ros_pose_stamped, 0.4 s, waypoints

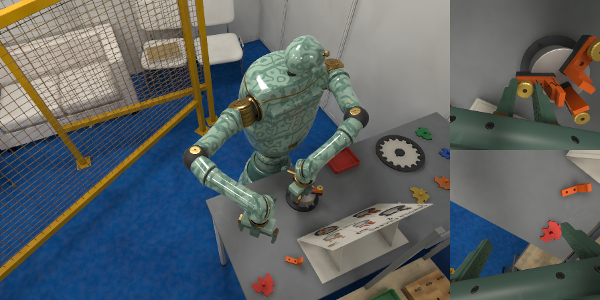R 475 -441 1056, -1 0 -100, 81 59 0, 110. L 396 -170 952, -1 0 -100, -15 99 0, 25. Base. Camera 806 -713 2093, -55 28 -79, 51 86 -5
right_pose: {position: {x: 0.4749, y: -0.4407, z: 1.0563}, orientation: {x: -0.452, y: -0.892, z: 0.000, w: 0.004}}
right_gripper: {position: 0.1100}
left_pose: {position: {x: 0.3958, y: -0.1699, z: 0.9523}, orientation: {x: 0.074, y: -0.997, z: 0.002, w: 0.004}}
left_gripper: {position: 0.0246}
base: {forward: 0.0000, left: 0.0000, turn_left: 0.000}

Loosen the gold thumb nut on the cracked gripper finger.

right_pose: {position: {x: 0.4751, y: -0.4403, z: 1.0563}, orientation: {x: -0.452, y: -0.892, z: 0.000, w: 0.004}}
left_pose: {position: {x: 0.3963, y: -0.1692, z: 0.9529}, orientation: {x: 0.492, y: -0.871, z: -0.002, w: 0.007}}
left_gripper: {position: 0.0206}
base: {forward: 0.0001, left: 0.0000, turn_left: 0.001}
